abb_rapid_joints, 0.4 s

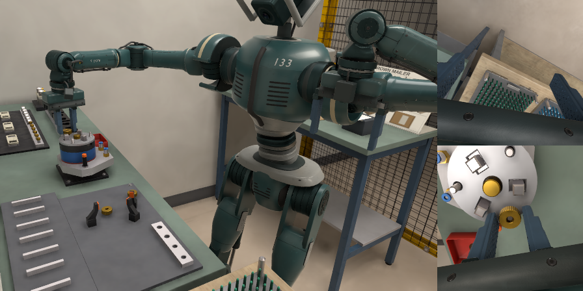R joints 68 79 -65 89 -94 93 -77, 425 -501 136, 0 0 -100, 100 -7 0, 32. L joints 131 80 -94 136 -57 109 -118, 253 291 302, 0 0 -100, 0 100 0, 110. Torso joints 466. Base. Camera 934 519 536, -72 -58 -38, -64 76 6
T_ROB_R: MoveAbsJ [67.6,78.7,-65.2,89.2,-94.5,92.6,-76.8], vmax, fine, tool0;
T_ROB_R: g_MoveTo 31.7;
T_ROB_L: MoveAbsJ [131.3,79.8,-93.9,136.5,-57.1,109.0,-117.8], vmax, fine, tool0;
T_ROB_L: g_MoveTo 110.0;
Set_torso [466.4];
Set_base [0.0,0.0,0.0];

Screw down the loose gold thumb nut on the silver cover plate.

T_ROB_R: MoveAbsJ [71.3,79.2,-69.6,89.0,-93.5,91.7,-127.4], vmax, fine, tool0;
T_ROB_L: MoveAbsJ [131.4,79.8,-93.8,136.4,-57.0,109.1,-117.8], vmax, fine, tool0;
Set_base [0.0,0.1,0.0];
